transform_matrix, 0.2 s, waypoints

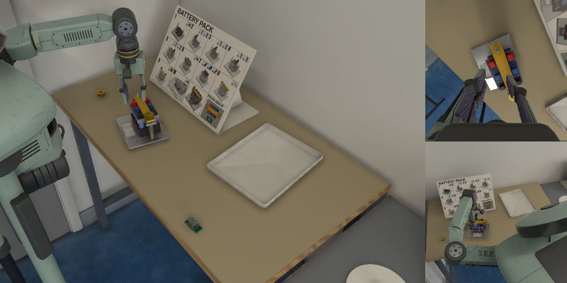R 647 119 136, -1 0 -100, 62 -78 0, 41. Base. Camera -98 -732 925, 60 44 -67, 59 -81 0
matrix: 0.781 0.624 -0.006 0.647 0.624 -0.781 -0.001 0.119 -0.005 -0.004 -1.000 0.136; gripper: 0.041
base: 0.000 0.000 0.000

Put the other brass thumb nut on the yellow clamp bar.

matrix: 0.098 0.995 -0.004 0.662 0.995 -0.098 -0.002 0.166 -0.002 -0.004 -1.000 0.136
base: 0.000 0.000 -0.001
